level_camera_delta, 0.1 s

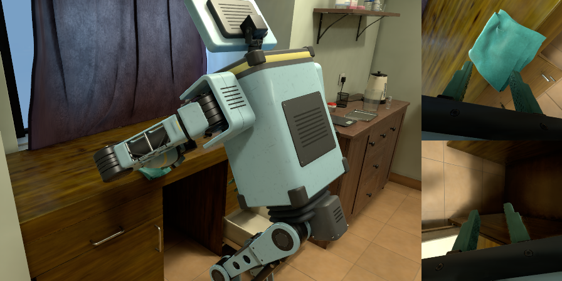R 143 795 1455, -70 70 15, -65 -71 28, 36. L -197 575 1243, -58 62 53, 68 73 -11, 54. Base. Camera 1399, 1 36 93, 100 -4 0

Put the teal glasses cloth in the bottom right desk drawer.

R500500500 L508509493501509516500 B500500500
